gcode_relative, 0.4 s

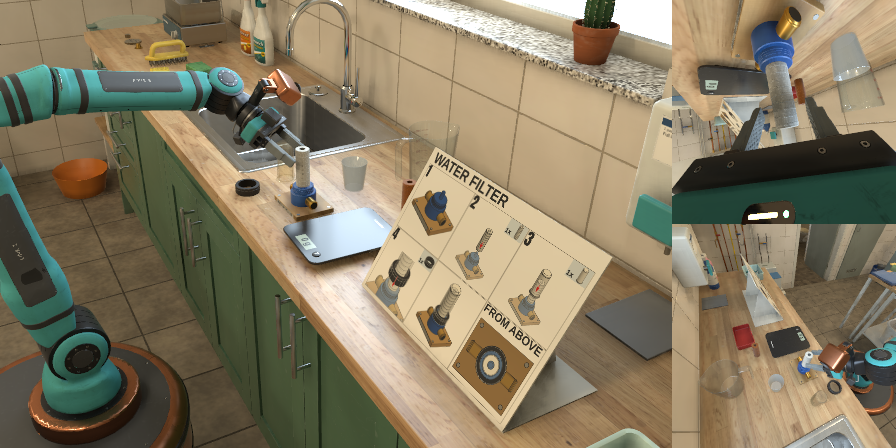R 598 -125 127, 48 -67 -57, 81 58 0, 58. Base. Camera -83 -1381 771, 46 73 -50, 85 -53 0

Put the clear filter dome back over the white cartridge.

G91 G1 X-10.4 Y16.5 Z9.5 A0.0 B0.0 C0.0 S61.7
